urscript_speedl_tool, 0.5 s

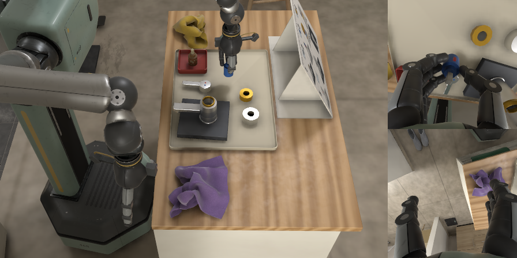R -157 987 557, 0 100 0, 21 0 98, 126, tips 0 -75 145, 23 74 147, 0 74 147, -23 74 147. L 101 1197 1181, 0 100 0, 12 0 -99, 30, tips 0 21 144, 23 -16 145, 0 -26 147, -23 -16 145. Base. Camera 1301, -2 80 60, 100 2 0

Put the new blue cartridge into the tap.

speedl(in_tool([0.000, 0.000, 0.000, 0.00, 0.00, 0.00]), a=5) # right
rq_move(0) # right
set_thumb([0.000, 0.000, 0.000]) # right
set_index([0.000, 0.000, 0.000]) # right
set_middle([0.000, 0.000, 0.000]) # right
set_ring([0.000, 0.000, 0.000]) # right
speedl(in_tool([-0.053, 0.075, -0.050, 0.00, 0.01, -1.82]), a=5) # left
rq_move(225) # left
set_thumb([0.000, 0.000, 0.000]) # left
set_index([0.000, 0.000, 0.000]) # left
set_middle([0.000, 0.000, 0.000]) # left
set_ring([0.000, 0.000, 0.000]) # left
set_base([0.000, 0.000, 0.000])
